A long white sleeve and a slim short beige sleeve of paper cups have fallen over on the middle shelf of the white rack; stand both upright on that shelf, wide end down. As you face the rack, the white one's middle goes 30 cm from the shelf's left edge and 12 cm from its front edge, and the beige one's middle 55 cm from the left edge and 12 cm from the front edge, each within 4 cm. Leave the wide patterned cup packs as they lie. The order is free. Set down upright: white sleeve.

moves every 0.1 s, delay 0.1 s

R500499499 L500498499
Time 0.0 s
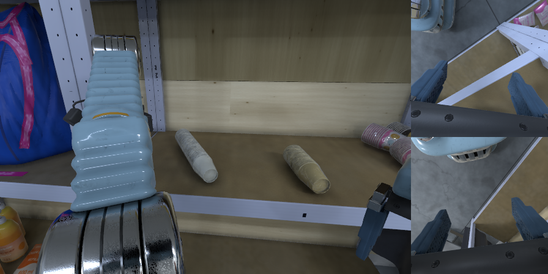C521 R555560290500600501436500577094e548542222 L457559348501600499438501578094e479540282

hold
Le490500497
R500498498 Le484501495
Le485502496
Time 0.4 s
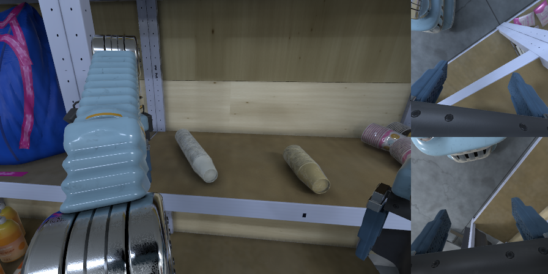C521 R555560290500600500436500577094e548542222 L457559348501600499438501578094e477540282

L500498498e486502497
L501498498e488502498
L503499499501502500500
L506499500501504501500
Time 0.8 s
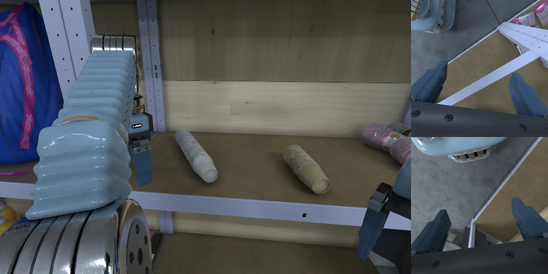C521 R555559290500600500436500577094e548542222 L458559348501600499438501579094e471541281

L511499501501506502500
L516499503501509503500
L522499503502513504500
L527499504503515504500
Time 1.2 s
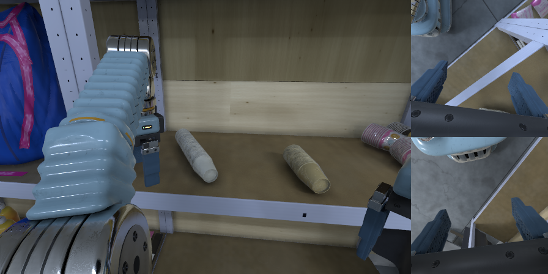C521 R555559290500600500436500577094e548542222 L465559350496600502450497587094e471541279

L531499504503516504500
L533500505502517505500
L533500506503518505500
L532499506503518505500
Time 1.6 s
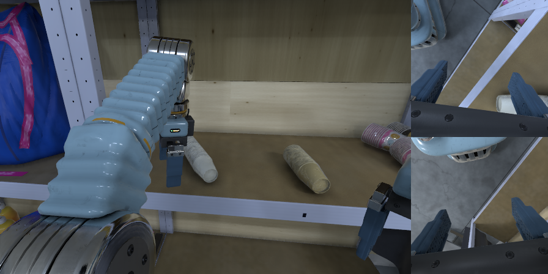C521 R555559290500600500436500577094e548542222 L479560353489599508475490596094e471541280

L531499507502517505500
L531499509503517504500e503499511
L532499509503518504500
L533499509503518505500
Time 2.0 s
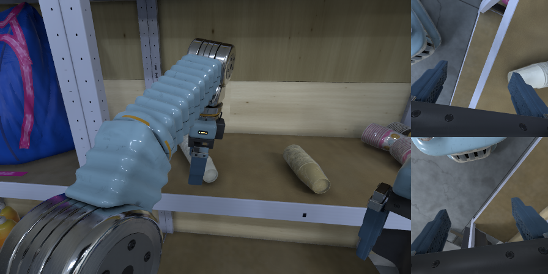C521 R555559290500600500436500577094e548542222 L493560357485598515503486599094e471541285

L532499509503517505500
L532500508503517504500
L533502508503517504500
L534502510503518505500
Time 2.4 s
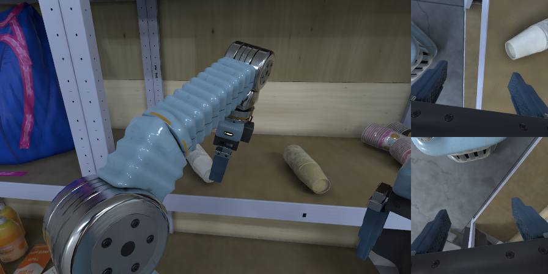C521 R555559290500600500436500577094e548542222 L508561362482596523530483594094e471542295

L533502511502518505500
L532502512502517504500
L533502512503517504500
L533502511503517505500
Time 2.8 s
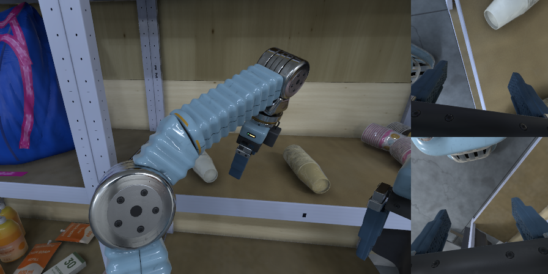C521 R555559290500600500436500577094e548542222 L521562367482594530552483584094e472545308

L533502511503517505500
L534502511503518505500e522510522
L534502510503518505500e524506513
L534501510503517505500e524506510
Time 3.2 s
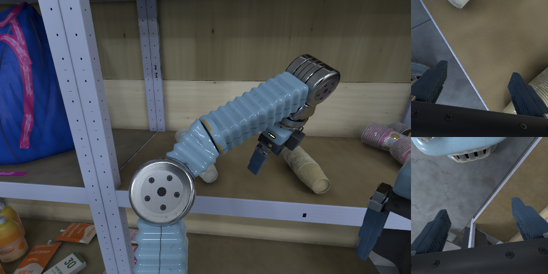C521 R555559290500600500436500577094e548542222 L536564372484591538574485566094e480551322

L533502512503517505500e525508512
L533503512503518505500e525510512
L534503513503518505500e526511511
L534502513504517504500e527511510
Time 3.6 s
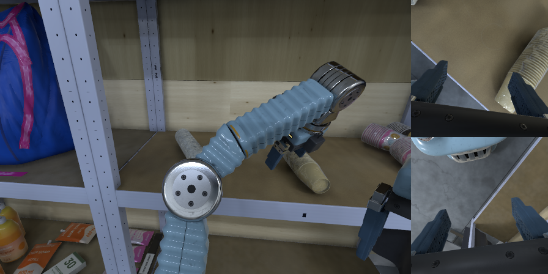C521 R555559290500600500436500577094e548542222 L551565378488588546590490543094e491554327

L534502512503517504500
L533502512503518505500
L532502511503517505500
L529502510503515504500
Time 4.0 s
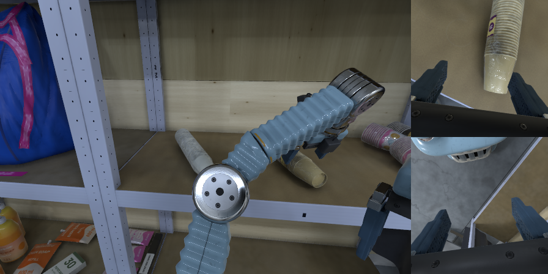C521 R555559290500600500436500577094e548542222 L566567384494586551598496517094e504559331

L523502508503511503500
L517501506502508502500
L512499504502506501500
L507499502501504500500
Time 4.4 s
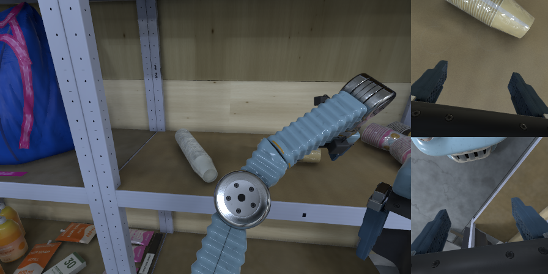C521 R555559290500600500436500577094e547542222 L576569387499584554600501501094e513563331

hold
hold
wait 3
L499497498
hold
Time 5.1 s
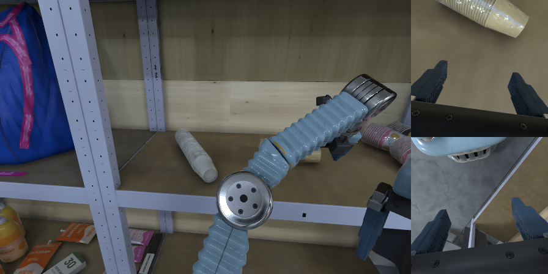C521 R555559290500600500436500577094e548542222 L577569388500584554600501499094e514563330

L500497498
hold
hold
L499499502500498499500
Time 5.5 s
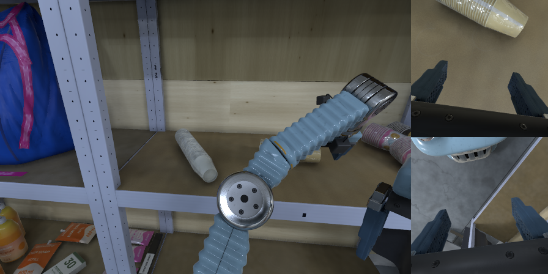C521 R555559290500600500436500577094e548542222 L577568387500584554600501499094e514563330

L498499505501496497500
L498499510501492494500
L498499514500489491500
L498500517501488490500
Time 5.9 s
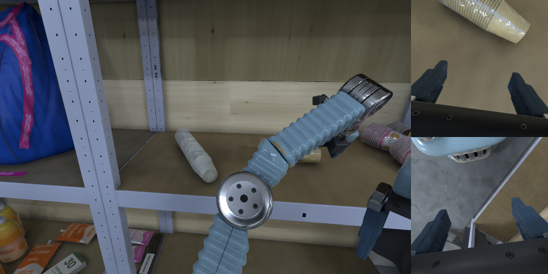C521 R555559290500600500436500577094e548542222 L576568390500584555600496506094e515564331

L497500519501486489500
L498500518501486488500
L498500516501486489500
L498500516501486489500
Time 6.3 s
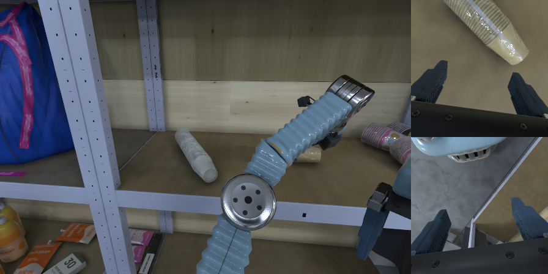C521 R555559290500600500436500577094e548542222 L575569400503583556593477529094e516566333

L499501515501486489500
L498501514501486489500
L498501513501486488500
L498501513501486488500
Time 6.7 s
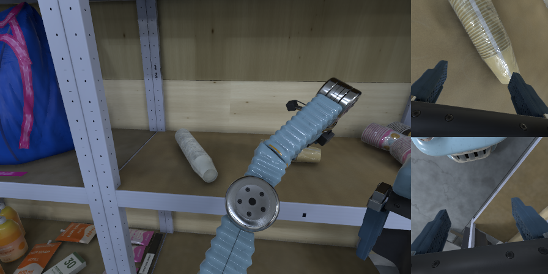C521 R555559290500600500436500577094e548542222 L574570406505582557581464545094e518568334

L498501513501486489500
L500501512501486489500
L500501511501486489500
L499501511501486489500
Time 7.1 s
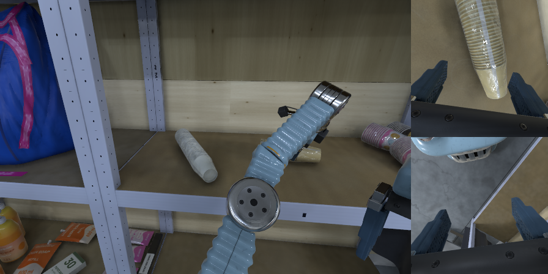C521 R555559290500600500436500577094e548542222 L574572412506580559562450561094e519570335

L499502511501486489500
L500503509501487489500
L500503507501488490500
L500502505501491493500
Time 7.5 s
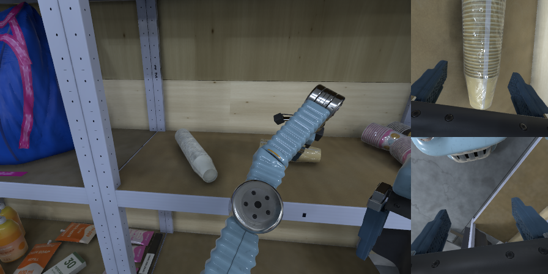C521 R555559290500600500436500577094e548542222 L573574418507578562535440572094e519572337

L501502504501494495500
L500501503
hold
L500499499500500500500
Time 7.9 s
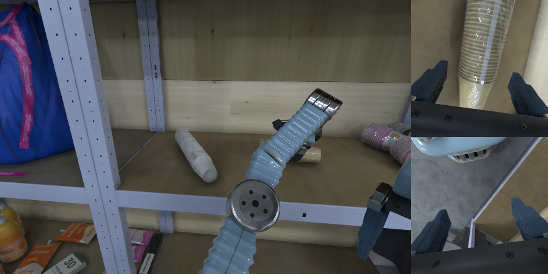C521 R555559290500600500436500577094e548542221 L574575420507577563526438574094e519573337

hold
hold
hold
L499498500500500500496
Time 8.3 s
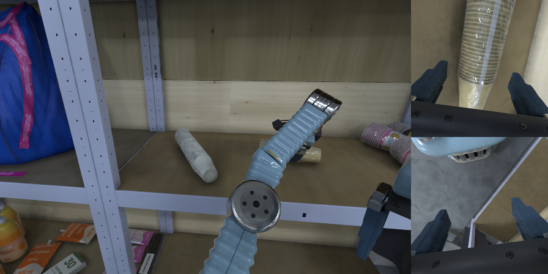C521 R555559290500600500436500577094e548542222 L574576420507577563526438574094e520573337

L500500502
L501502503501500500495
L501502504
L500500504501499500495
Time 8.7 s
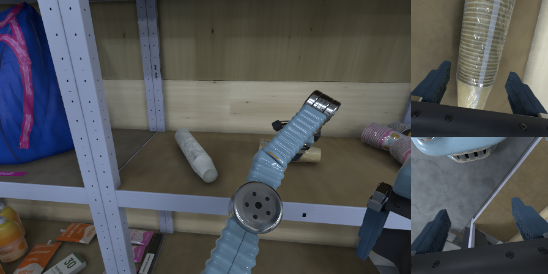C521 R555559290500600500436500577094e548542222 L574577422507577563526437573085e521574337

L501501503
L501501502
L500501503
L500502502e501503503
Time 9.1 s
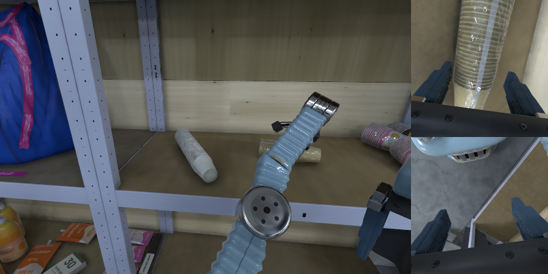C521 R555559290500600500436500577094e548542222 L574578424506577564525437573080e526577336

L500503502e497502504
L499502502
L500503502
L500502502
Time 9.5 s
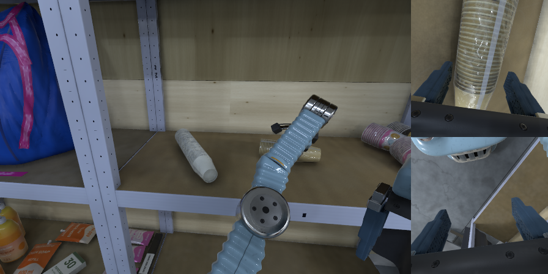C521 R555559290500600500436500577094e548542221 L574580425506577564525437573080e525577338

L500502501
L500501501
L499501501
L500501501
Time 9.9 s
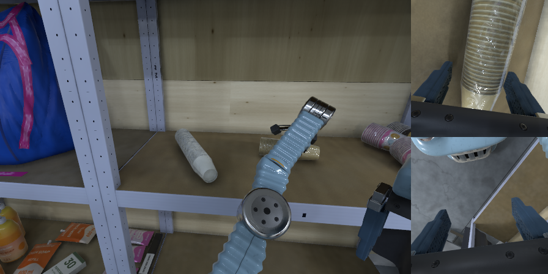C521 R555559290500600500436500577094e548542221 L575581427506577564525437573080e526579338

L499498498
hold
hold
hold
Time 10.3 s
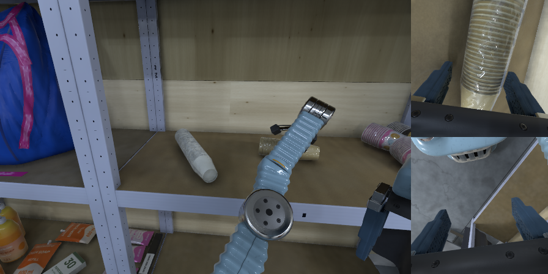C521 R555559290500600500436500577094e548542221 L574581426506577564525437573080e527579338

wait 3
L500499499500501498500e489496507
L500499499499502497500e479494509
L499498499499503497500
L500498499499503497500
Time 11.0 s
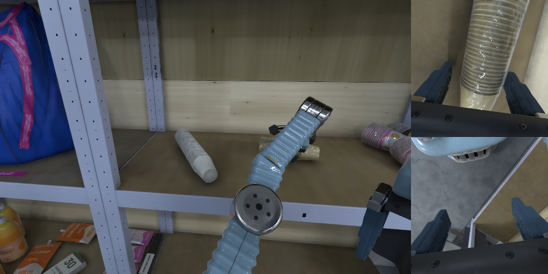C521 R555560290500600500436500577094e548542221 L575582427511577563525437573080e520577340

L500498501500503497500
L500498502500503497500
L501499502499503497500
L501500502499503497500
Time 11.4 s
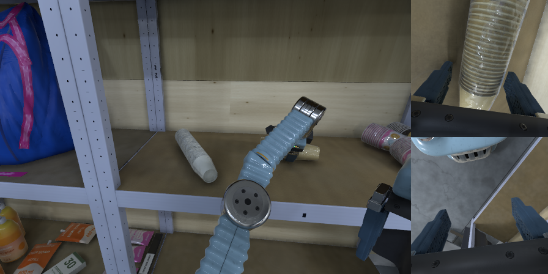C521 R555560290500600500436500577094e548542221 L575582428517577562526436573080e517576342

L500500502500503497500
L499499502500502497500
L500500502500502498500
L500502502
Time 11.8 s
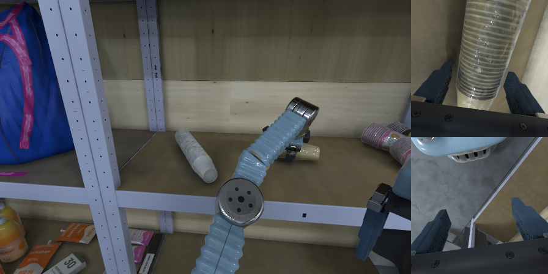C521 R555560290500600500436500577094e548542221 L575582429521577561525436572080e514576343

L500501502500501499500
L501500501
L500499500
L500499499
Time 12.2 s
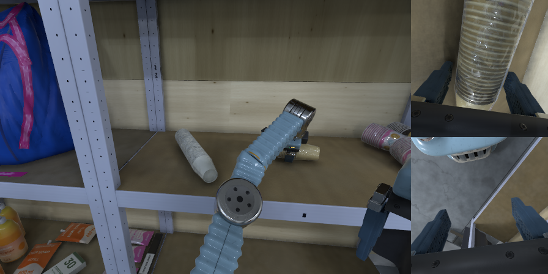C521 R555560290500600500436500577094e548542221 L575584431523577560526436572080e513577344

hold
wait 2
L500498499500500500497
L500498500
L501499500
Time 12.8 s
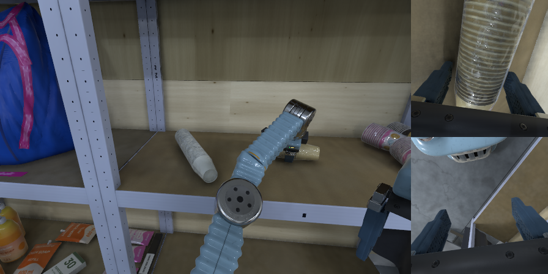C521 R555560290500600500436500577094e548542221 L575584431523577560526436572077e514577344

hold
L500499499
L499499499500500500497
hold
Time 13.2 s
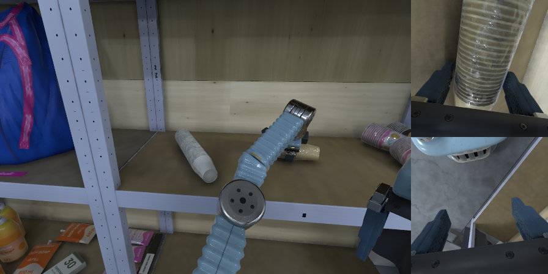C521 R555560290500600500436500577094e548542221 L576584431523577560526436572074e515578344

L500499499500500500497
L500498499
L500498499500500500497
hold
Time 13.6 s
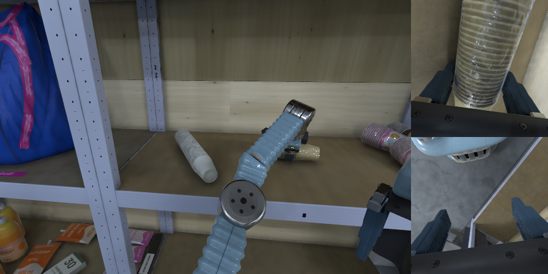C521 R555560290500600500436500577094e548542221 L576584431523577560526436572071e515578344

L499498498501500500497
hold
L499498499500500500497
hold
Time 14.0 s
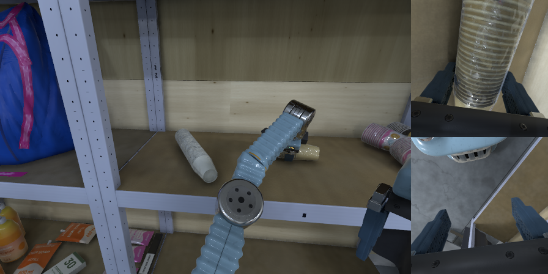C521 R555560290500600500436500577094e548542221 L575584432523576560526436572070e515578344

L500498498500500500497
hold
L499497497
L498495496
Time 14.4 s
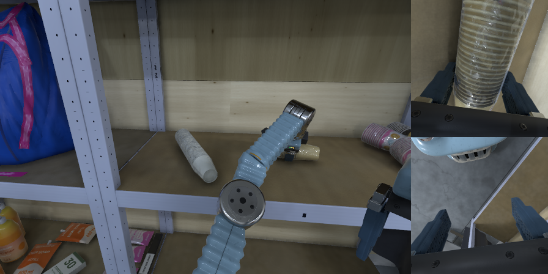C521 R555560290500600500436500577094e548542221 L575584431523577560526436572070e514578344

L497494494499500500500
L496495491498501501500
L495496488498501501500
L493496487497501502500
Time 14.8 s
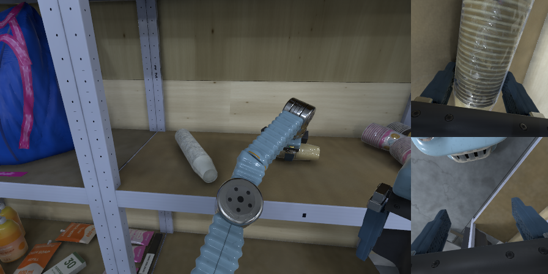C521 R555560290500600500436500577094e548542221 L574583429523578558527437573070e511575344

L492496485496502502500
L493496483495503502500
L491497483494502503500
L491498483493503503500
